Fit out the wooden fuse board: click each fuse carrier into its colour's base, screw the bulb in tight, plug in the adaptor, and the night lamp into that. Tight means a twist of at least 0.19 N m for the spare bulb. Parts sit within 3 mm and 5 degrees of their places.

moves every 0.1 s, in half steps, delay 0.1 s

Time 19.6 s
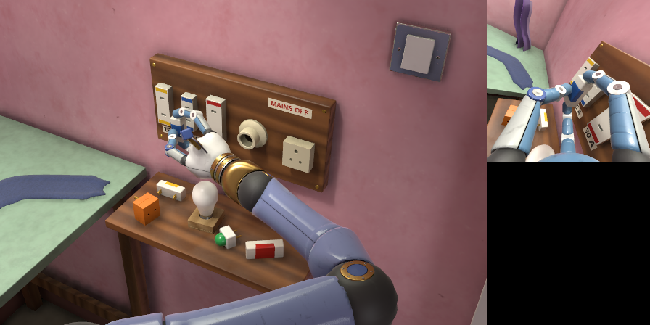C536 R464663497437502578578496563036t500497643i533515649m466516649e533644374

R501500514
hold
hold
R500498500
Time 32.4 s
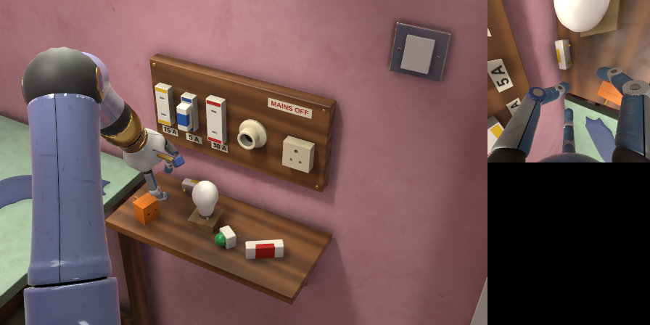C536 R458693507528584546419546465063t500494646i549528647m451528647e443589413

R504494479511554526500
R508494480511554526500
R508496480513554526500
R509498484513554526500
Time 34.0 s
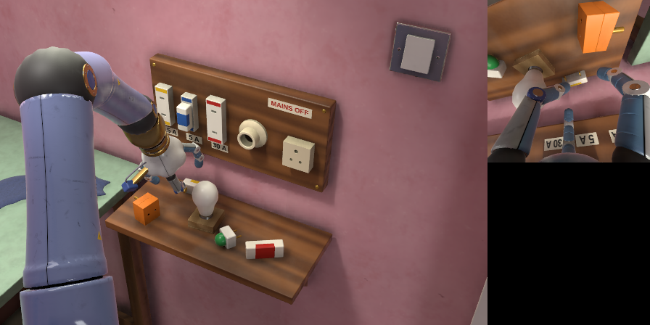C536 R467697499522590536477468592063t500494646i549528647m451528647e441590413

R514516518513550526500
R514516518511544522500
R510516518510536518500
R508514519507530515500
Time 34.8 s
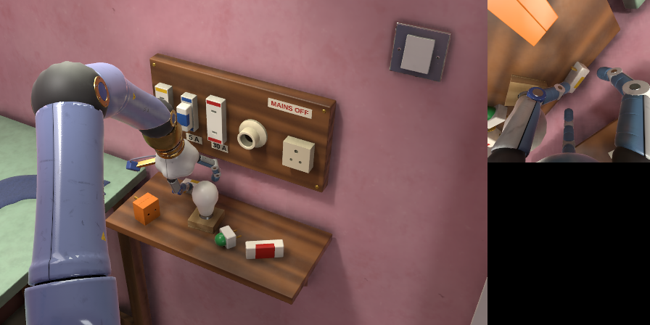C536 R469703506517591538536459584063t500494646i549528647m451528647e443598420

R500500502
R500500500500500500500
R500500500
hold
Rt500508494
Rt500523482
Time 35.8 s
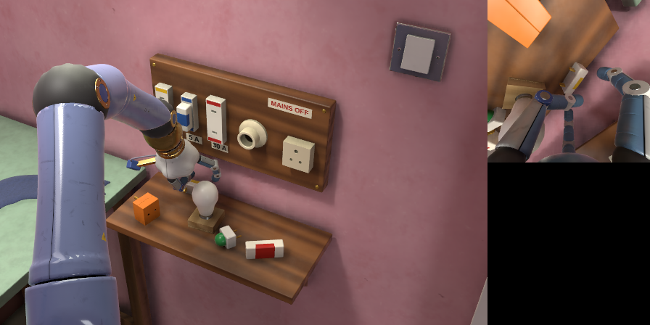C536 R469704507517591538537458583072t500518626i549528647m451528647e443598420

Rt500501496
Rt500500497
Rt500499498
Rt500499498
Rt500500497
Rt500501496
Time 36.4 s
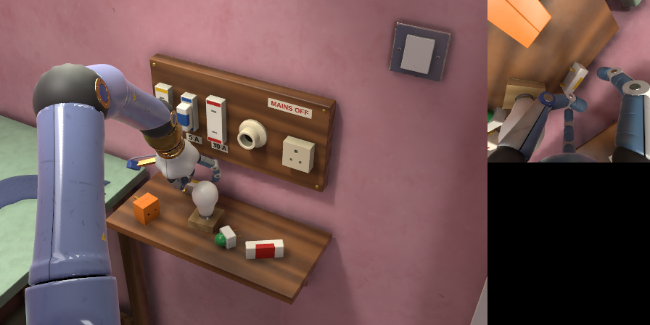C536 R469704507517591538537458583073t500520619i549528647m451528647e443598420

Rt500501496
R500500500t500501497
R502508502
R503520504
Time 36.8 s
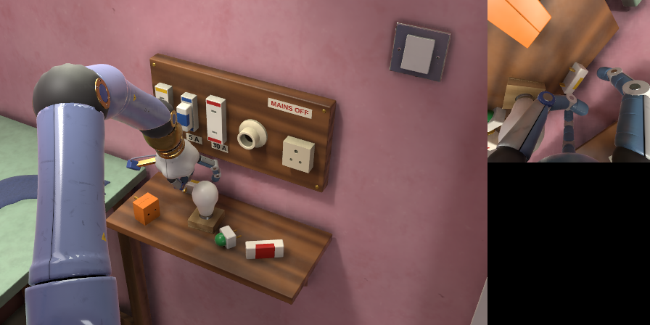C536 R469704507517591538537458583074t500522614i549528647m451528647e443598420

R503532505
R501536506t500500501
R501534506
R503526505500500500500t500500502
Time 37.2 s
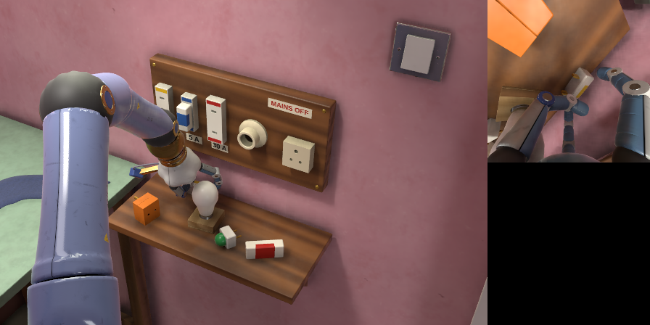C536 R470711508518591538537459583074t500522615i549528647m451528647e443602423

R503518504t500500501
R502510502t500500498
R500504502t500499497
hold
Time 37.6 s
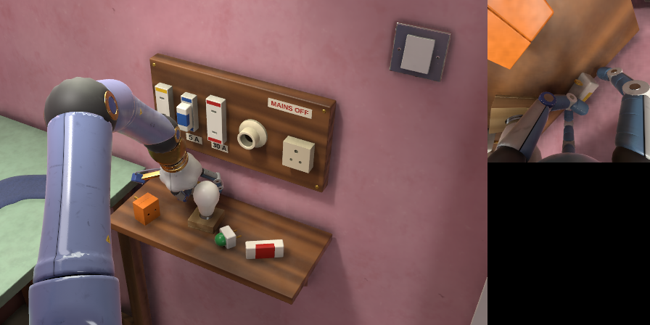C536 R470714509518591537537459583074t500522615i549528647m451528647e444606424

R500500500t500500498
Rt500500499
Ri492495500m508495500
Ri485491500m515492500
Rt500500501i486492500m514492500
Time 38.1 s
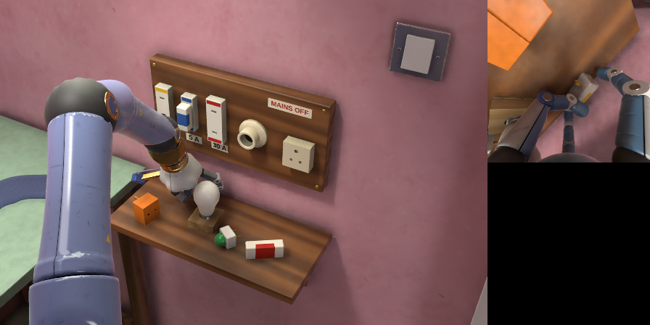C536 R470714509518591538537459583072t500521612i548527647m453527647e444606425

Ri487493500m513493500
Rt500500501i487493499m513493499
Rt500500502i486494499m514494499
hold
Rt500500502i486496498
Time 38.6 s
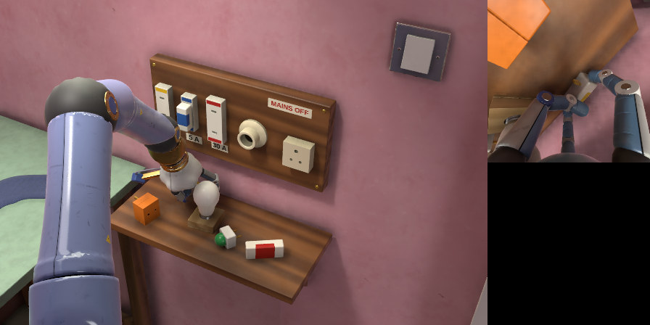C536 R471714509518591538537458583056t500521613i539520648m462520648e444606425

Rm513496498
Rt500500498
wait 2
R497496495
R496488493
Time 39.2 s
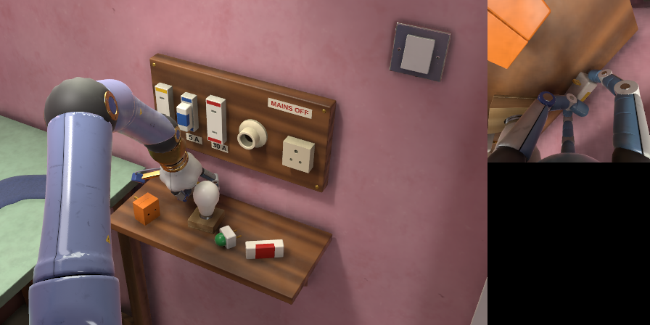C536 R470714509518591538537458583056t500521613i539520648m462520648e444606424

R496478491
R496474491
R494478493
R497486495
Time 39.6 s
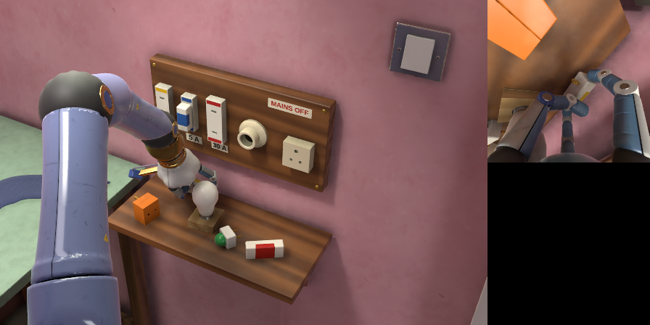C536 R470710508518591538537458583056t500521613i538519648m461518648e443602422

hold
hold
hold
R494484501500502500500
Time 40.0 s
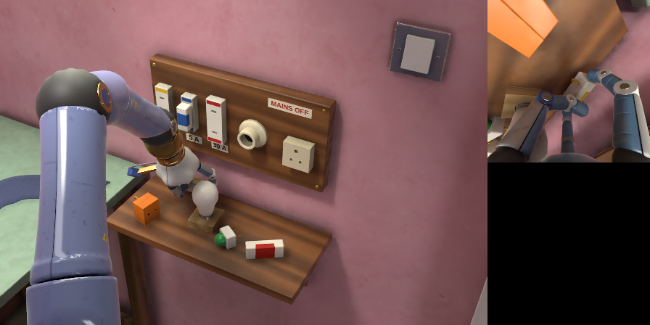C536 R469709507517591538537459583056t500521613i538519648m461518648e443601422

R490464500
R486442493500508500500
R486426482500518500500
R487418464500532498500
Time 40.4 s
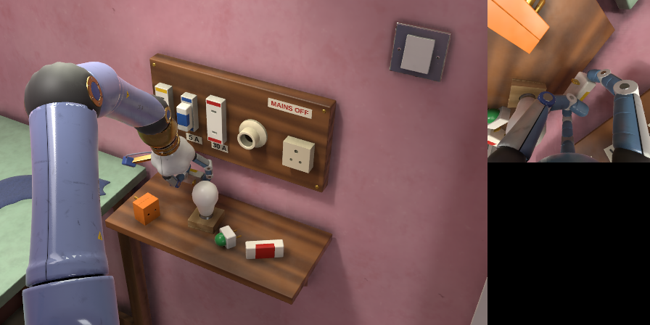C536 R467700506519591537541459581055t500521613i538519648m461518648e440597419

R495420444498546498500
R508434427498556500500
R522450418500560500500
R539470412498560498500
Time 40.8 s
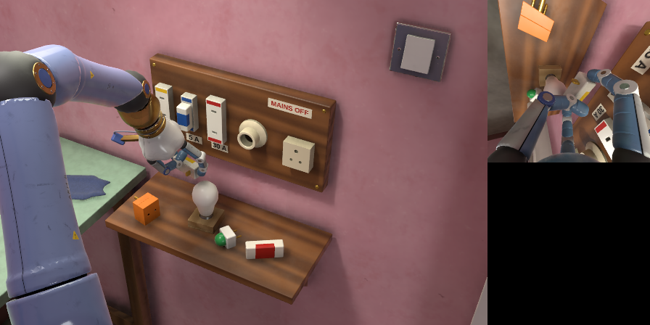C536 R467685494530591529565459563055t500521613i538518648m461518648e429588409

R553486410498560498500
R566504413498560498500
R575518415498558500500
R580530424498556500500e498520519
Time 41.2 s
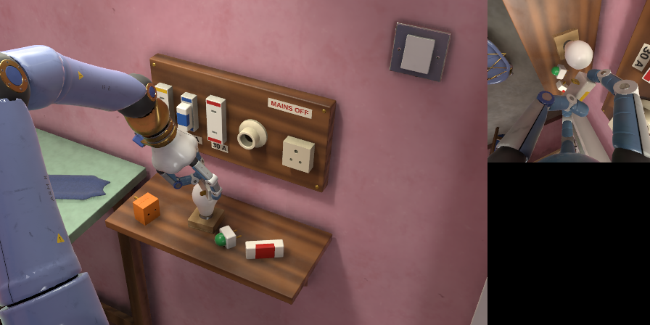C536 R478683475539591514586459531055t500521613i538518648m461518648e424585403

R586540431498552498500
R586548440498550498500
R587552446500550498500
R584556452500550498500
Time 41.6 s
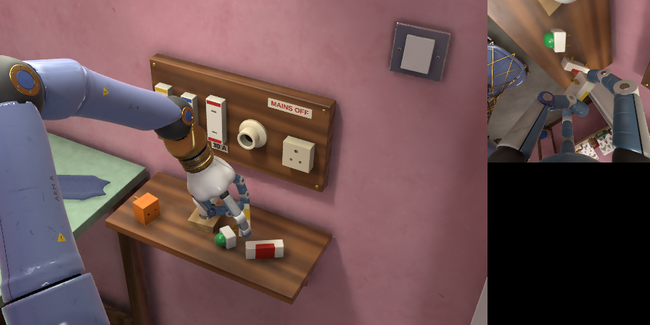C536 R496692461541591498591459497055t500521613i538518648m461518648e426590409

R577556460500548500500
R565554470500538500500
R551550477500528500500
R532542487500518500500
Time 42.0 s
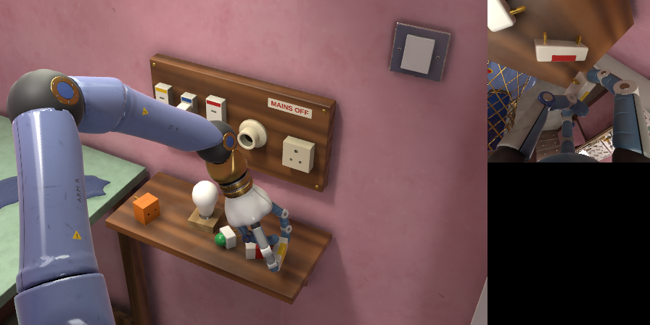C536 R511704453538591484586459469055t500521613i538518648m461518648e434600419

R517534494502512500500
R508524498
R504518499
R504514499
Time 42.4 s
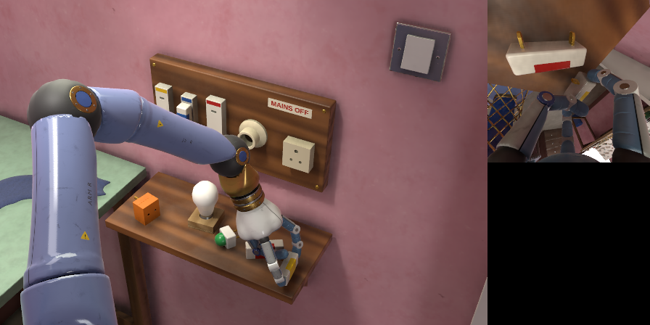C536 R515711452537591482583459462055t500521613i538518648m461518648e438606424

R504512499
R502508500
R500506498
hold
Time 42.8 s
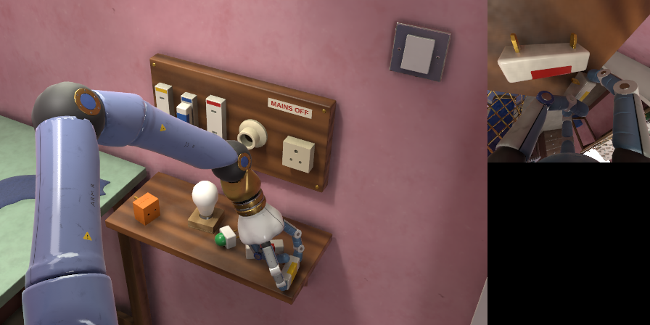C536 R516713452537591482583459462055t500521613i538518648m461518648e439608425

hold
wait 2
Rt500500499i516509500m484509500
Ri517510500m483510500
Ri517510499m483510499
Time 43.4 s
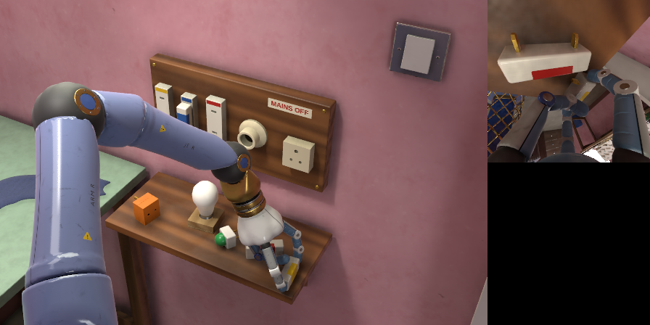C536 R515713452537591482583459462057t500521613i540519648m460519648e439608425

Ri508506498m492506498
Ri498501499m502501499
Rt500500501i495499499m506500499
Ri495499500
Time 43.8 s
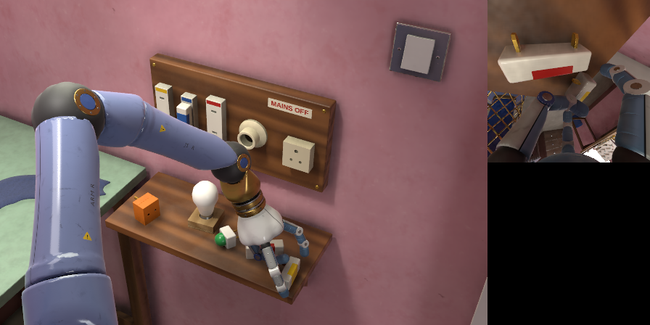C536 R515713452537591482583459462081t500521612i554529647m445529647e439608425

Rt500500502i497499500
Ri498500500
Rt500500502
Rt500500502
Rt500500501m501500500
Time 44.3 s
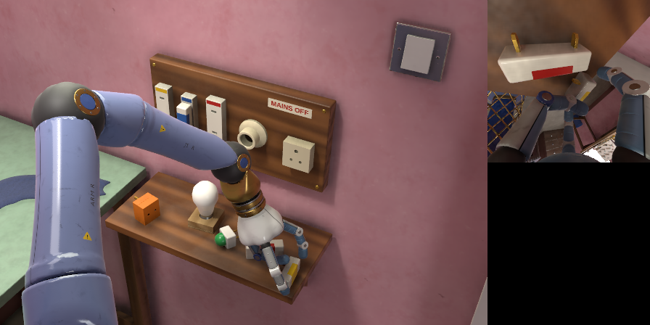C536 R515713452537591482583459462074t500521614i549528647m450528647e439608425

R500498500t500500498
R498484498502502500500t500500497
R495466497504500501500t500500497
R496456489502490510500
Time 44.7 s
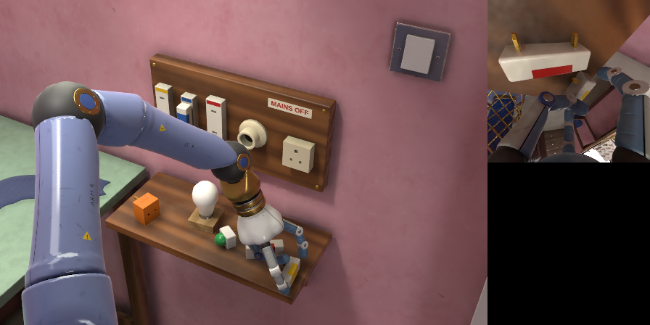C536 R515712452537591483583459462074t500521614i549528647m451529647e438607424

R498454482497476517500
R502464481492462522500
R503474483491452524500
R503480487491446524500t500500501
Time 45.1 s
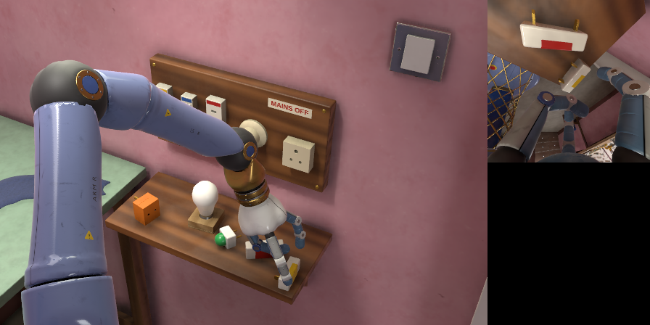C536 R514704449530595487592468476074t500521612i549528647m451529647e444595418

R505482487490446522500
R506484489492446522500t500500501
R506486489494444522500t500500502
R506488489498444521500
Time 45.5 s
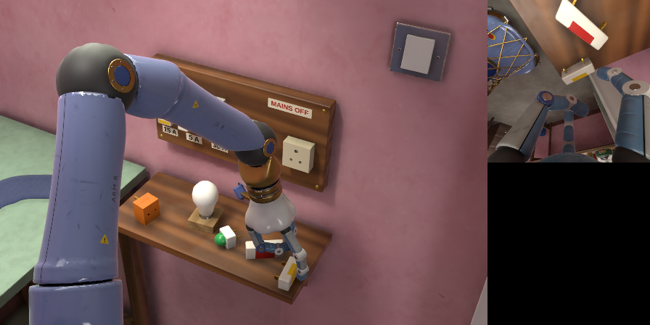C536 R515700446518598490597483516074t500522613i549528647m451529647e455587412

R506488489500444518500t500500502
R506490491499444516500
R507490493501442516500t500500498
R509490494503442516500t500500497e538490478
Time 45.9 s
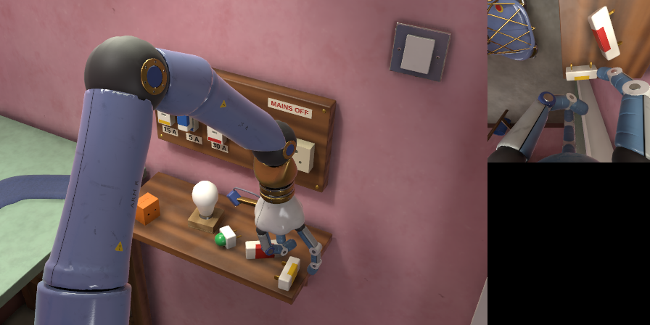C536 R516697443508599494584496555074t500521615i549528647m451529647e465582405

R509492492505442515500
R509494494505442513500
R511494496506442511500
R511494496508442511500
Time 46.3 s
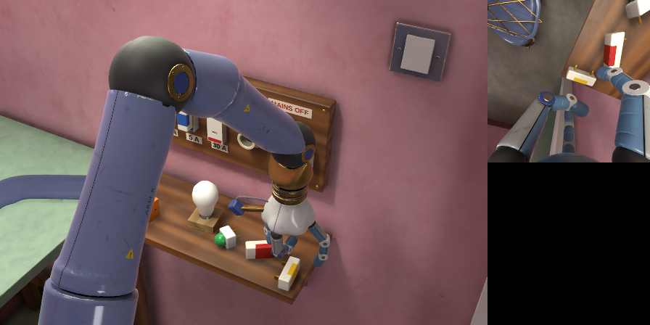C536 R518696442500600499558501582074t500522612i549528647m451529647e474580400

R510494498508442511500
R512496498510442510500t500500501
R512498500512442508500
R512500500514442507500t500500501
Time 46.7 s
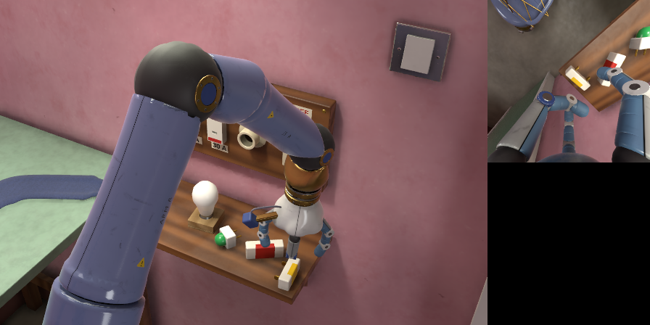C536 R520695441492600503513498599074t500522613i549528647m451529647e481580396

R511500502514442507500t500500501
R511500502513444505500t500500502
R511500504515444505500
R513502503517442505500
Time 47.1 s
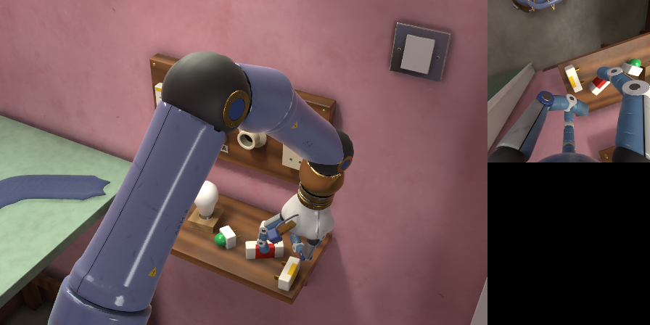C536 R523695442485599508472488595074t500522614i549528647m451529647e489581392

R513504503517442505500t500500498
R513504505519444504500t500500497
R511506506519446504500
R513508505519450502500
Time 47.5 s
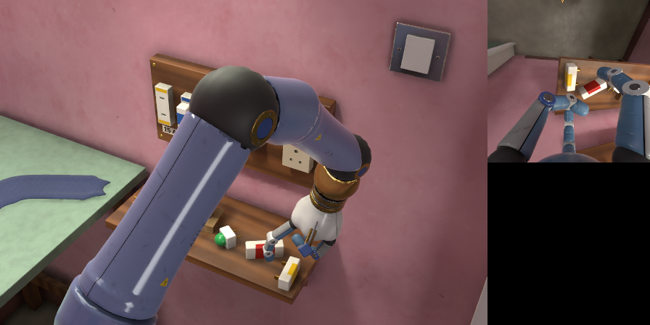C536 R526696443477597512436476573074t500522613i549528647m451529647e497584389

R511512506519454502500
R512518508515464503500
R512524510511474504500e526528505
R506528507507486503500t500500501
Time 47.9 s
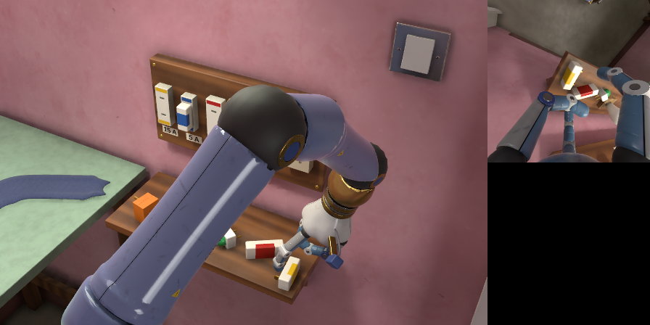C536 R528698445471594515417467544074t500522612i549528647m451529647e504589387

R499526504503494504500
R498516502t500500501
Rt500500501
R500500500t500500502
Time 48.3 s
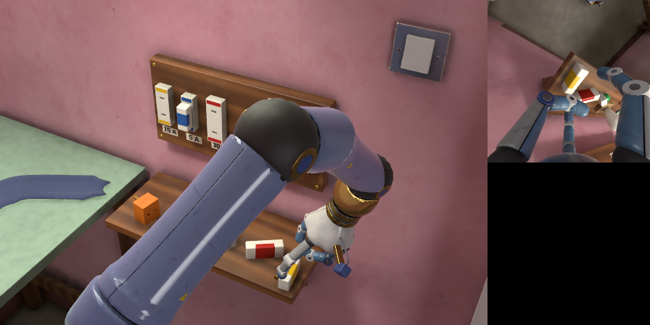C536 R529703447467593515415464537074t500522613i549528647m451529647e507593389

Rt500500502
Rt500500501
R500500500t500500498
Rt500498500
Rt500487514
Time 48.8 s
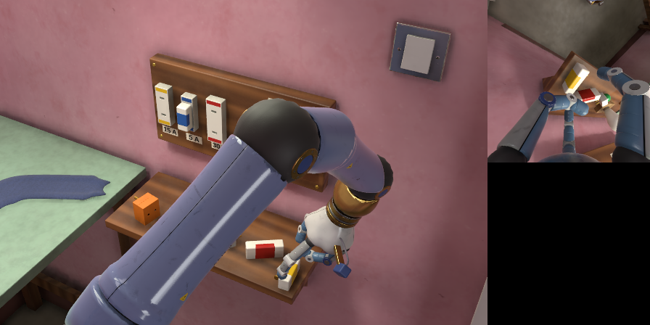C536 R529703447467593516415464538074t500522614i549528647m451529647e507593389

Rt500485517
hold
Rt500494506
Rt500497503
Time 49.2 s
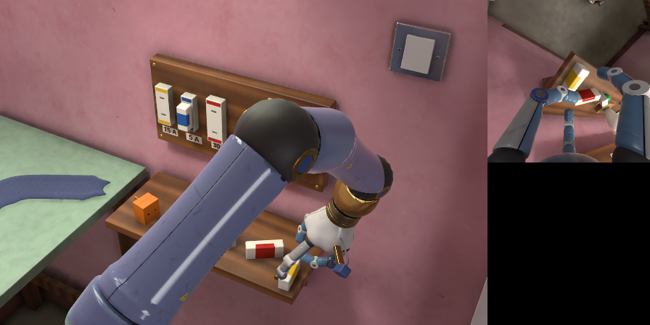C536 R529703447467593516415464538065t500507630i549528647m451529647e507593389

Rt500499502
Rt500499502
hold
Rt500499502
hold
Rt500499502
hold
R500502500t500499502
R500510500t500499502
R498520498500502500500t500499503
R496530499t500497504
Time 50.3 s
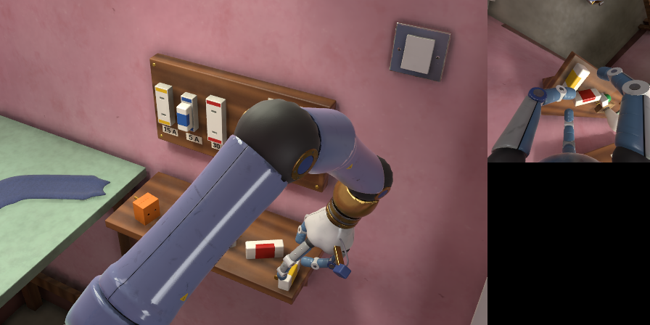C536 R529704447467593516415464538062t500504637i549528647m451529647e508594389

R494536499500502502500t500496504
R494534501t500497503
R495528503
R496518503
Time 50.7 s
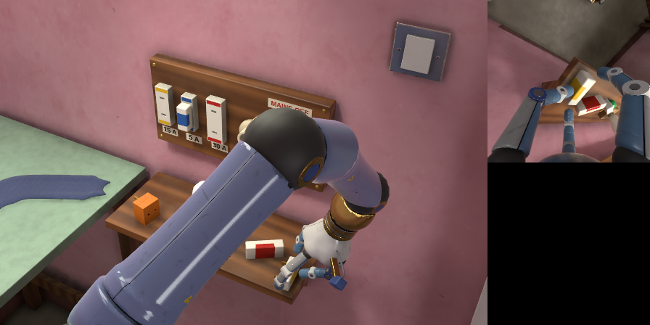C536 R528711447467593516416463539060t500500642i549528647m451529647e510598390

R498510500
R500504500
hold
hold
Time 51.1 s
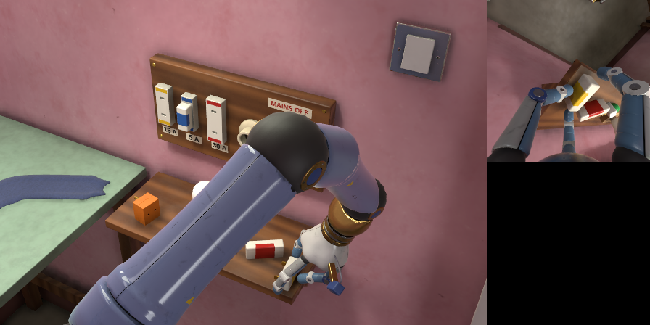C536 R527714447467593516416463539060t500499642i549528647m451529647e511599391

Ri492495500m508495500
Ri486492500m514492500
Ri486492500m513492500
Ri488493500m512493500
Ri488494500m512493500
